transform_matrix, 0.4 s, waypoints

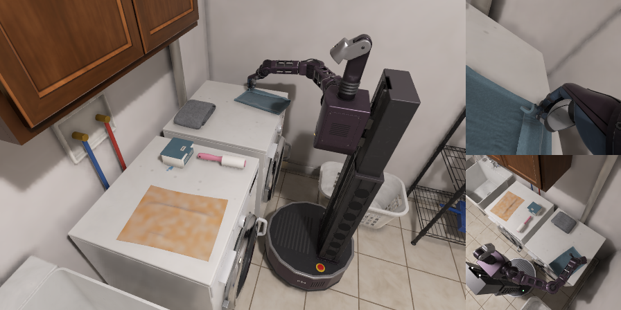R 544 -515 881, 5 -3 -100, 86 -50 6, 0, tips 16 40 101, 19 51 106, 4 46 105, -11 41 102, -23 43 92. Camera 169 944 1672, 24 -70 -67, -95 -32 0
matrix: 0.500 0.865 0.048 0.544 0.866 -0.499 -0.028 -0.515 0.000 0.055 -0.998 0.881; gripper: 0.000; thumb: 0.016 0.040 0.101; index: 0.019 0.051 0.106; middle: 0.004 0.046 0.105; ring: -0.011 0.041 0.102; little: -0.023 0.043 0.092

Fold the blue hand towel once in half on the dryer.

matrix: 0.500 0.865 0.047 0.544 0.866 -0.499 -0.025 -0.516 0.001 0.053 -0.999 0.881; thumb: 0.014 0.035 0.101; index: 0.017 0.050 0.104; middle: 0.003 0.053 0.105; ring: -0.011 0.055 0.103; little: -0.024 0.056 0.092
